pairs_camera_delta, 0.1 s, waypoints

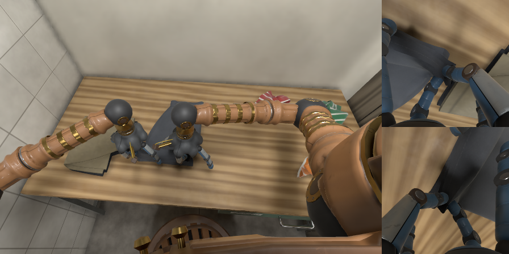R -23 121 805, -1 56 83, 42 -75 51, 1, tips 0 -6 175, 124 0 174, 1 15 174, -116 0 177. L -242 105 825, -6 54 84, -42 75 -51, 1, tips 0 4 176, 115 0 177, 1 -16 176, -117 0 176. Base. Head -15 57. Camera 1663, 0 -54 -84

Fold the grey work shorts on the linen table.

R: position x=+2 y=-22 z=+1 rotation rx=+0.7 ry=+0.1 rz=-1.0 grip=-1 thumb thumb_x=+0 thumb_y=+16 thumb_z=-12 index index_x=+5 index_y=+0 index_z=-3 middle middle_x=-2 middle_y=-24 middle_z=-17 ring ring_x=+0 ring_y=+0 ring_z=+0 | L: position x=+0 y=-21 z=+0 rotation rx=+1.0 ry=+0.5 rz=-0.2 grip=-1 thumb thumb_x=+0 thumb_y=-18 thumb_z=-14 index index_x=+2 index_y=+0 index_z=+0 middle middle_x=-1 middle_y=+28 middle_z=-20 ring ring_x=+1 ring_y=+0 ring_z=+0 | base forward=+0 left=-1 turn_left=+0.0 | head pan=-0.4 tilt=+0.0
